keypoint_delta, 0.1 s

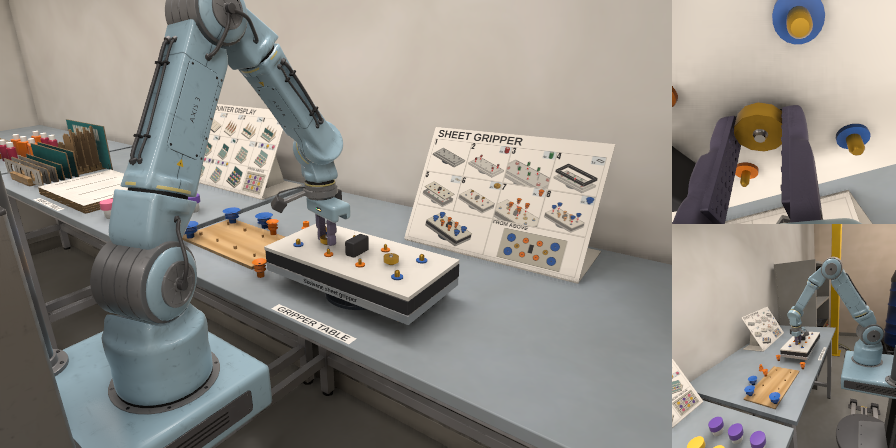R -44 413 993, 1 100 0, -56 0 83, 27. Base. Camera 1370, -1 37 93, 100 4 0

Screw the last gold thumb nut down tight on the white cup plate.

R500500500507500492493500509 B500500500
